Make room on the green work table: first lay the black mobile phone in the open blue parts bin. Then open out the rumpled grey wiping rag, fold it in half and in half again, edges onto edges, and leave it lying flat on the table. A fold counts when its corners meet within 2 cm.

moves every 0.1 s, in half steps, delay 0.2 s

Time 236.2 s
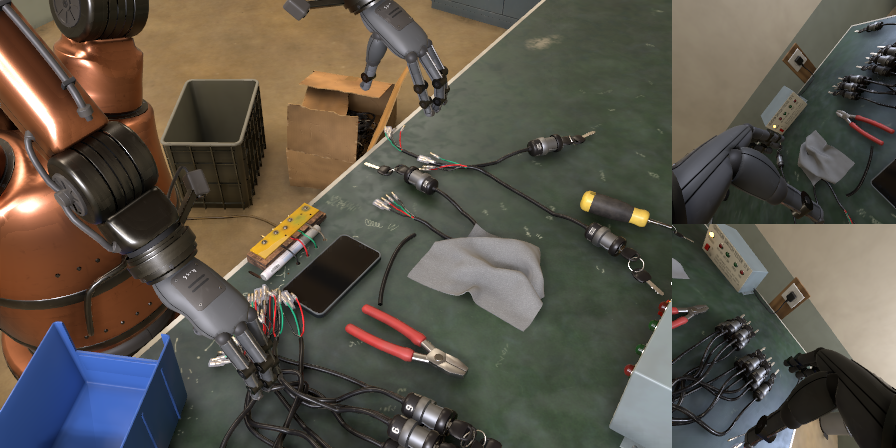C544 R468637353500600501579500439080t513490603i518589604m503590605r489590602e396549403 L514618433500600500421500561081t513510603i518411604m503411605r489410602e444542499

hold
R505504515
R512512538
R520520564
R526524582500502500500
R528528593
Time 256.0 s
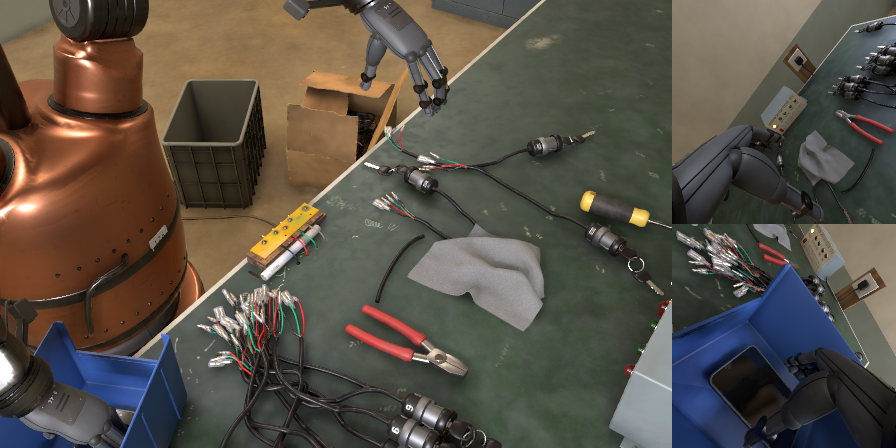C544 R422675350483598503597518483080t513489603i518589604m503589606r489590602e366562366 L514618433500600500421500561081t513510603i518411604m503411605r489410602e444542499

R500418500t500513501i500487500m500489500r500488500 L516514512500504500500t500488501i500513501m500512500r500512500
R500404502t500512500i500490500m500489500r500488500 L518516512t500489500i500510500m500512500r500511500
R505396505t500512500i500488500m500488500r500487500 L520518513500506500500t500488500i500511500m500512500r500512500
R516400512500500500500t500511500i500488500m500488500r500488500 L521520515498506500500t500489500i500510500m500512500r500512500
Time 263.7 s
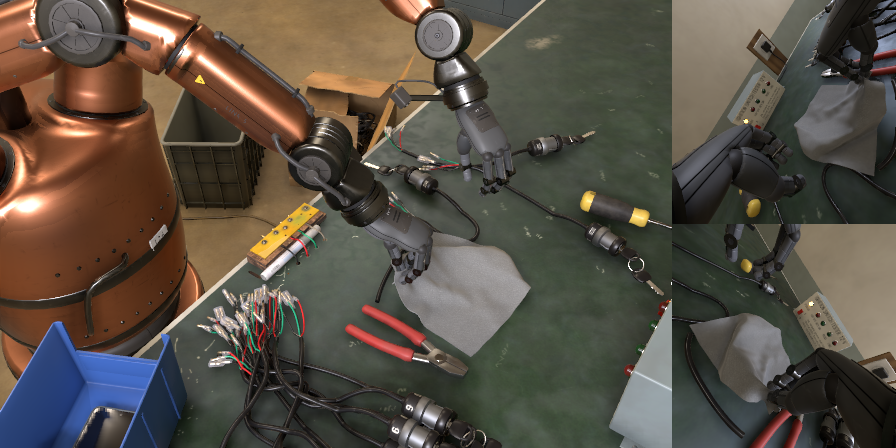C544 R514671408501600499596499471000t512531605i521539604m503540606r490538602e427583427 L543663438501600498446502584026t512480605i518441605m503442605r490441602e479580502

R471494473500502500500 L487510475
R485496486 L493504486
R495498495
L500500500
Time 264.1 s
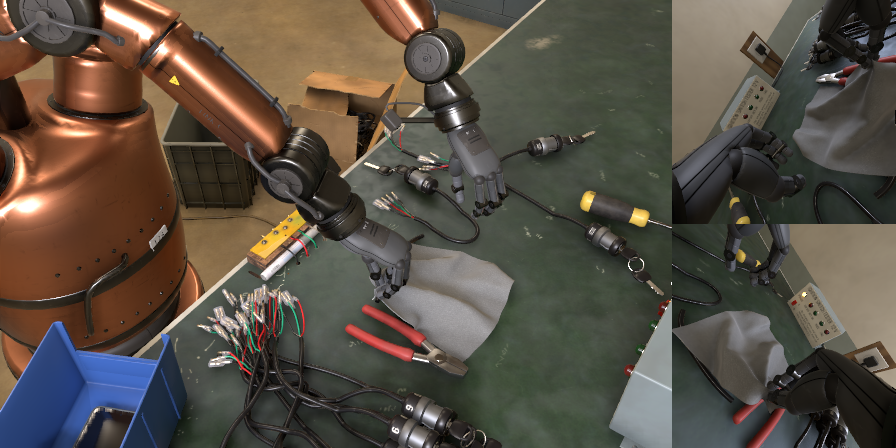C544 R508670402501600499595499470000t512531605i521539604m503540606r490538602e425578422 L540666432501600499446502584026t512480605i518441605m503442605r490441602e479580498

hold
R498500501 L498500501
R489500504 L486500507
R479500510 L472500514
R468502515 L458502523
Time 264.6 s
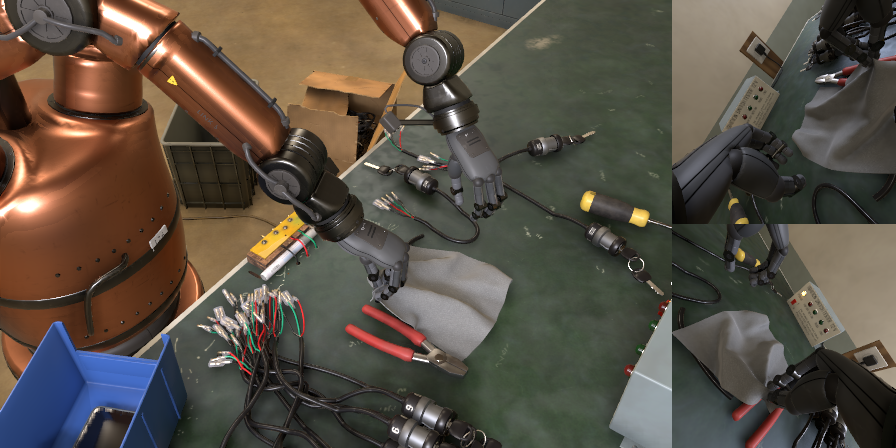C544 R507670402501600499595499470000t512531605i521539604m503540606r490538602e424577422 L539666433501600499447502584026t512480605i518441605m503442605r490441602e478579498

R461504518 L448504529
R454506520 L443504532
R452506522 L441504532
R452506522 L441506532
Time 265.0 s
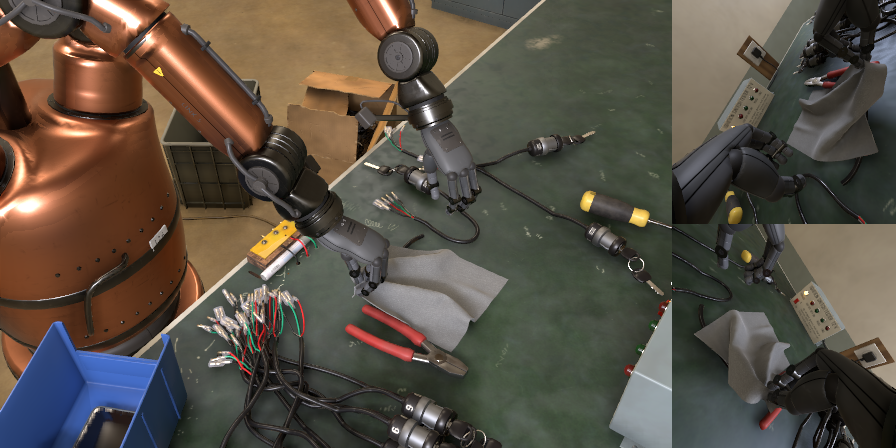C544 R499671406501600499595499470000t512531605i521539604m503540606r490538602e422572424 L529667438502600499446502584026t512480605i518441605m503442605r490441602e475573503

R455506518 L444504530500500502500
R461506516502502500500 L451504526
R471502512 L463502518
R484502507500500500500 L479502510
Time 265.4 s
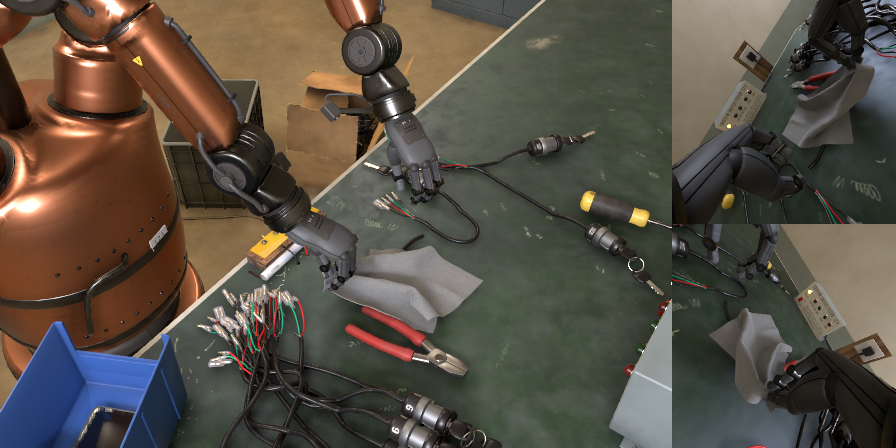C544 R490672410501600500595499470000t512531605i521539604m503540606r490538602e419567427 L517668445501600498446502584026t512480605i518441605m503442605r490441602e471567508

hold
R500500500
hold
hold
hold
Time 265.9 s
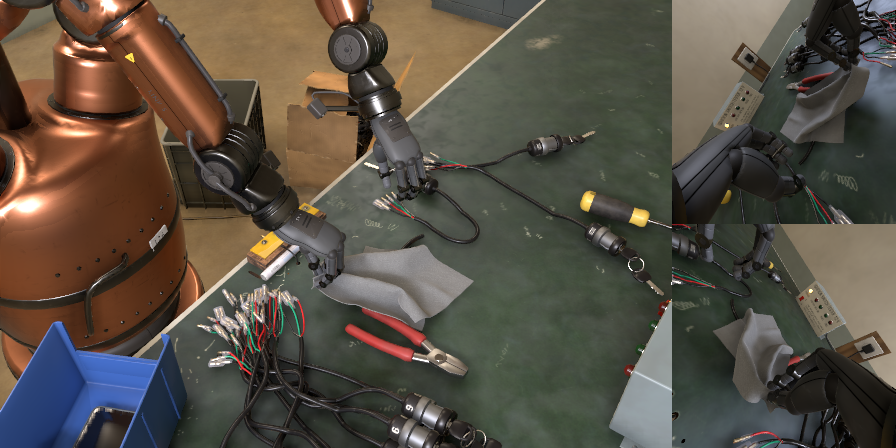C544 R488673410501600500595499470000t512531605i521539604m503540606r490538602e418567427 L514669446501600498446502584026t512480605i518441605m503442605r490441602e470566509

R500498490500498498500 L491506488500494500500
R501498480500494498500 L483512476500488500500
R501498467500490500500 L476518462500482500500
R502496464500488500500i496491496 L471522456500478500500
R503498468500490498500 L473520459502478500500
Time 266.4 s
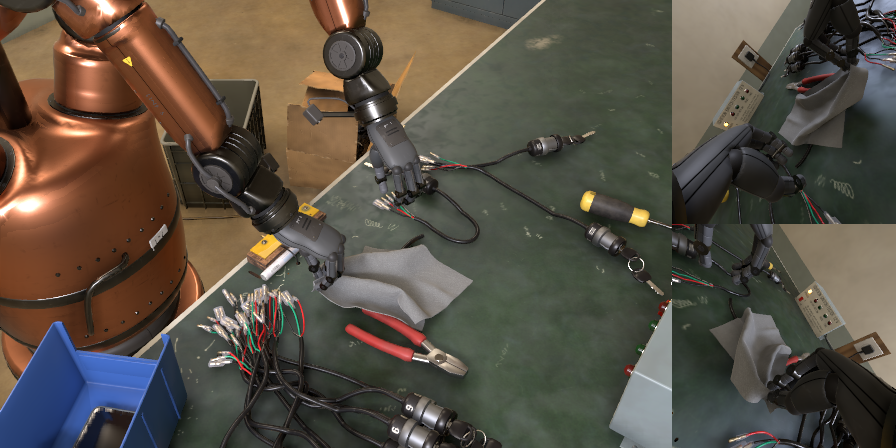C544 R488673408502600500596498472000t512531605i521539604m503540606r490538602e418566421 L512670442501600498441502581026t512480605i518441605m503442605r490441602e470565501

R502498472500492498500 L479516468502482499500
R502498484500494500500 L490508483500490498500
hold
hold
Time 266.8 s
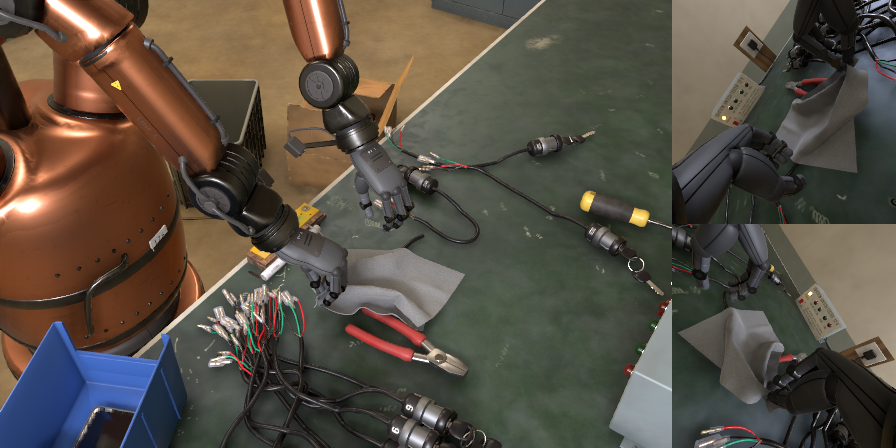C544 R489672401502600500598498479000t512531605i521538604m503540606r490538602e417567412 L507675434501600499431502572026t512480605i518441605m503442605r490441602e468563487

hold
hold
R500500500503502515500 L493502494500496500500
R502500500506502528500 L486504491500492500500
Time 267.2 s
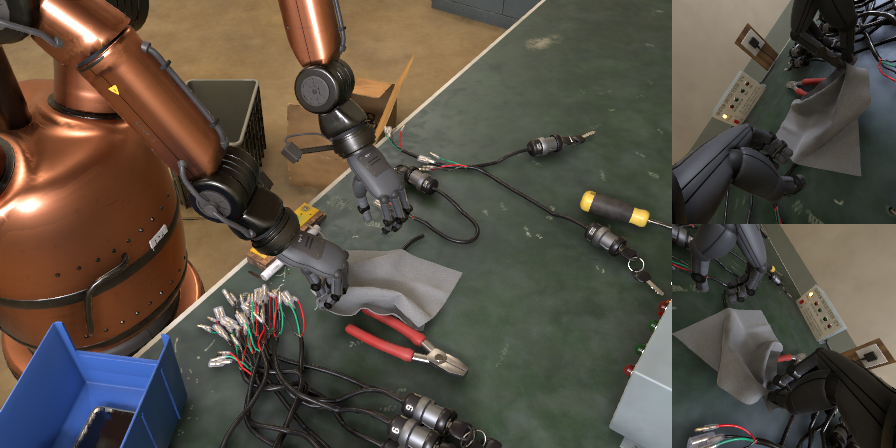C544 R489672401502600500598498480000t512531605i521538604m503540606r490538602e417567411 L507675434501600499430502572026t512480605i518441605m503442605r490441602e468563487

R504500499506500534500 L480508489500486500500
R505500497506500534500 L475510486500482500500
R504500499507500532500 L471512483500480500500
R502500499506500526500 L470514481500480500500
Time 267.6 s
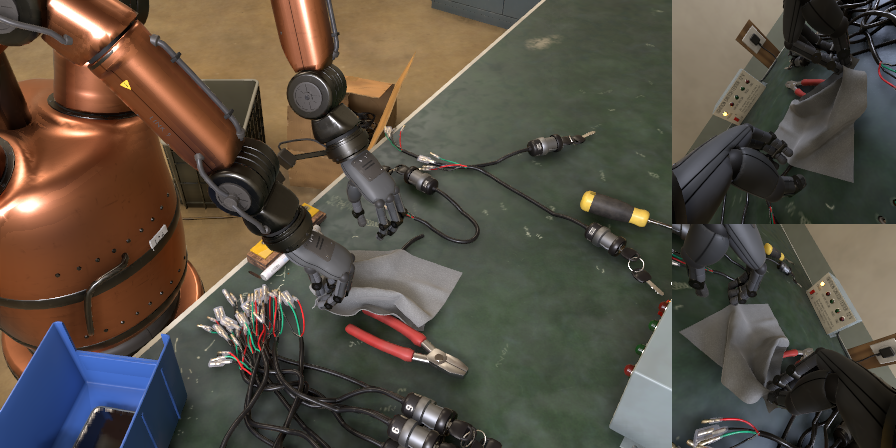C544 R489672401482598504596518480000t512531605i521538604m503540606r490538602e419570413 L504676432501600499425502566026t512480605i518441605m503442605r490441602e467563481

R500500500505500515500 L473512483500482500500
R500500500501500506500 L480508489502484500500
L489504495
hold
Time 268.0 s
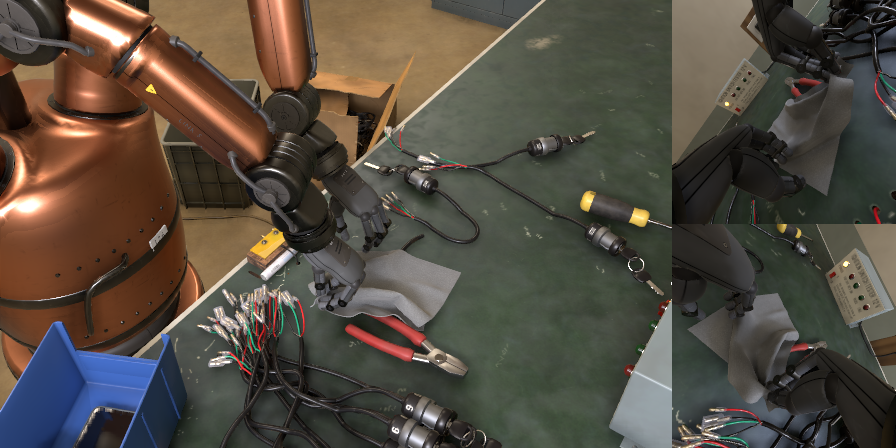C544 R489672401466594507592534480000t512531605i521538604m503540606r490538602e422574412 L497679428501600499416501554026t512480605i518441605m503442605r490441602e464563472

L498500500
hold
hold
hold
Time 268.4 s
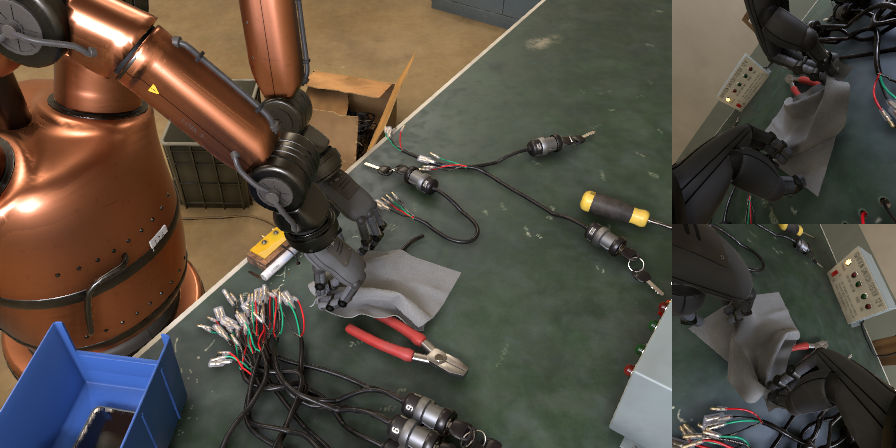C544 R489672401466594507592534480000t512531605i521538604m503540606r490538602e422575413 L497679428501600500415501553026t512480605i518441605m503442605r490441602e464563471

hold
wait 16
L498502500498494500500
L496506501499486498500
L494512501500484498500
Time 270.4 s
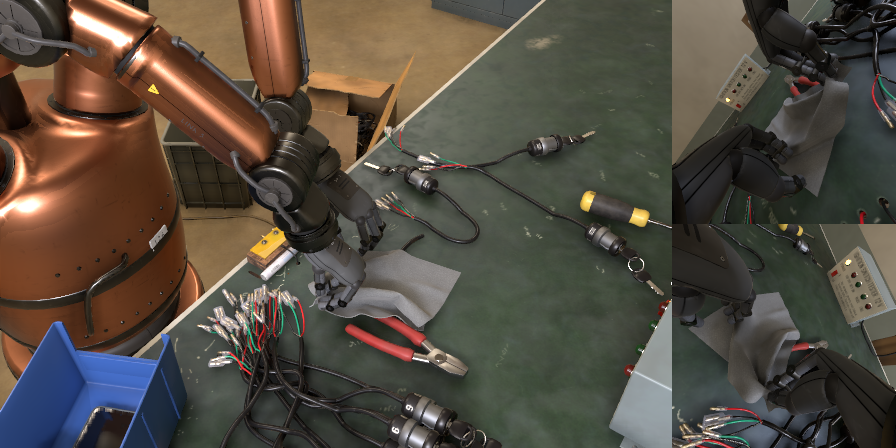C544 R489672401467594507592534480000t512531605i521538604m503540606r490538602e422575413 L497679428501600500415501552026t512480605i518441605m503442605r490441602e464563470

L494516499500484500500
L498522500500490500500
L500524500
L500518500
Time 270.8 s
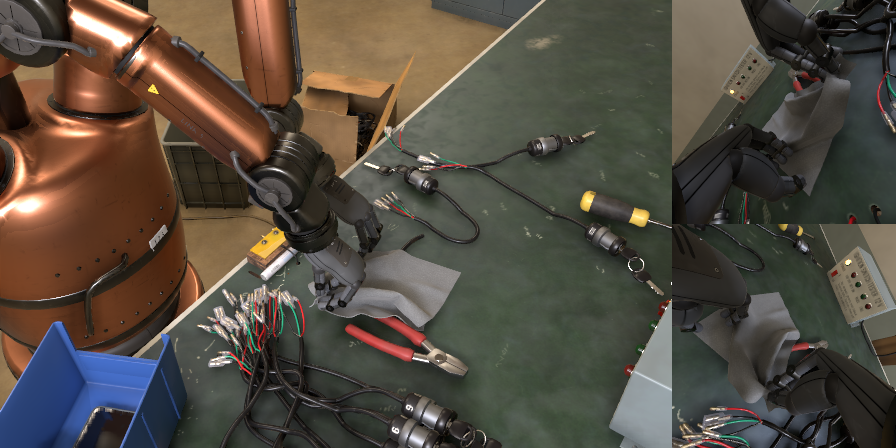C544 R489672401467594507592534480000t512531605i521538604m503540606r490538602e422575413 L496682428502600499410502543026t512480605i518441605m503442605r490441602e464566466

L498510500
L498506500
L500508502
hold
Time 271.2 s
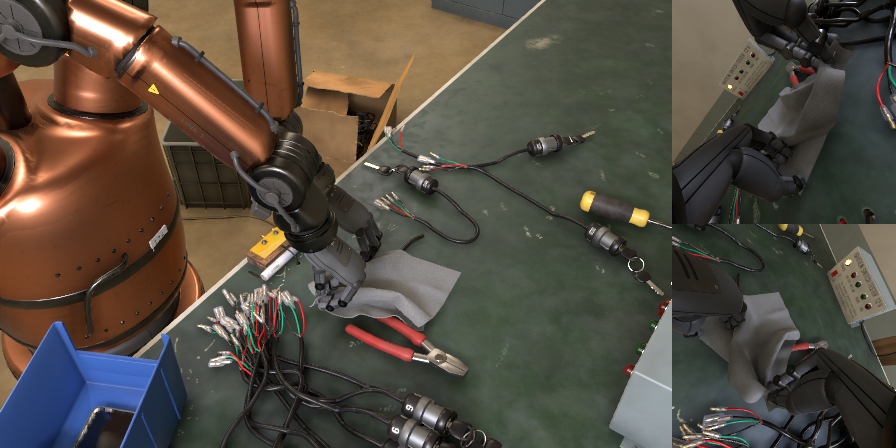C544 R489672401467594507592534480000t512531605i521538604m503540606r490538602e422575413 L496686428502600499409502542026t512480604i518441605m503442605r490441602e465568465

hold
Lt501500500
Lt501495500i500505500m500505500r500505500
L500506500
Lt500496500i500505500m500505500r500506500
Lt500496500i500505500m500505500r500506500
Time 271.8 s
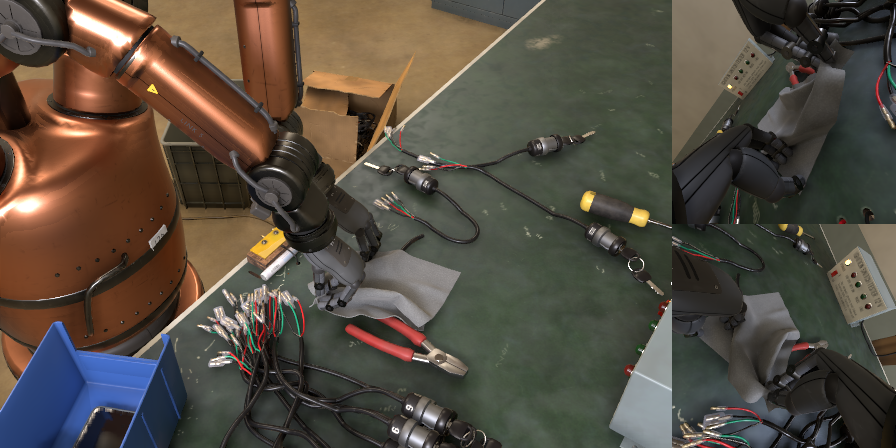C544 R489672401467594507592534480000t512531605i521538604m503540606r490538602e422575413 L496686428502600499409502542023t512479604i518443605m503444605r490443602e465568465

Lt500497500i500505500m500505500r500506500
Lt500497500i500505500m500505500r500506500
Lt500496500i500506500m500505500r500506500
L498506501i500505500m500505500r500506500
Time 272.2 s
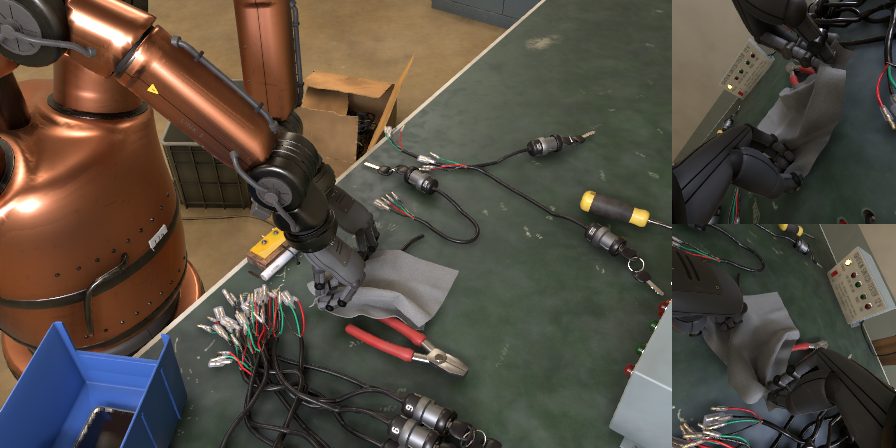C544 R489672401467594507592534480000t512531605i521538604m503540606r490538602e422575413 L496686428502600499409502542012t512474604i518449605m503450605r490450602e465568465

Lt500496500i500506500m500505500r500506500
Lt500496500i500506499m500505500r500506500
Li500506499m500505500r500506499
Lt500496500i500505498m500505500
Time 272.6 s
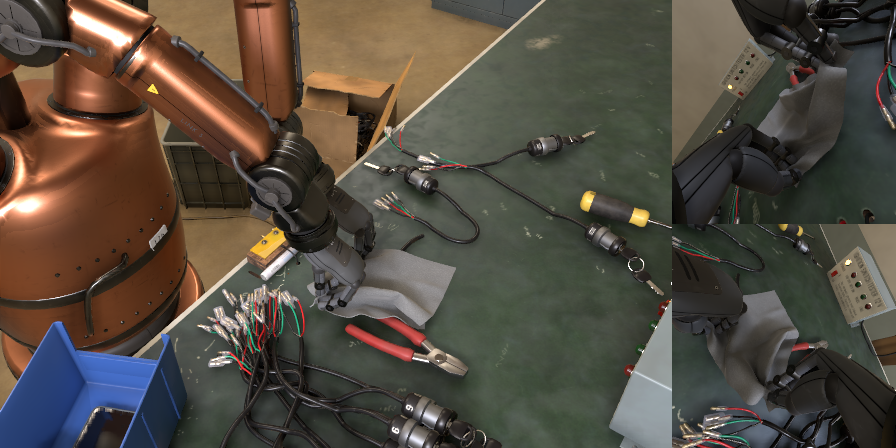C544 R489672401467594507592534480000t512531605i521538604m503540606r490538602e422575413 L496686428502600499409502542002t512471604i518456606m504456605r489457603e465568465

Lt501497499i500502499m500501499
Lt501490497i499506498m500503498
Lt502483494i499510496m500504497
Lt502481493i499512495m501506497
